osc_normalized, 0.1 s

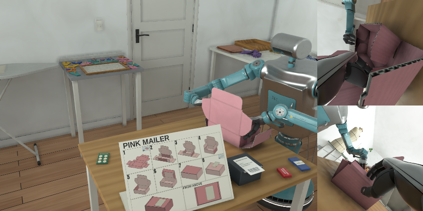R 586 -135 73, 0 77 -64, -7 63 77, 34, tips 15 22 124, 21 72 125, 4 72 126. L 594 118 56, 62 3 -79, -6 100 -1, 0, tips 15 -39 124, 21 -51 126, 4 -50 125. Base. Camera 1643 997 801, -47 -78 -41, -86 51 1

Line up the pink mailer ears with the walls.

[-0.018, 0.018, 0.014, 0.000, 0.000, 0.000, 0.31, 0.000, 0.000, 0.000, 0.000, 0.000, 0.000, 0.000, 0.000, 0.000, 0.000, 0.000, 0.000, 0.000, 0.000, 0.000, 1.00, 0.000, 0.000, 0.000, 0.000, 0.000, 0.000, 0.000, 0.000, 0.000, 0.000, 0.000, 0.000]
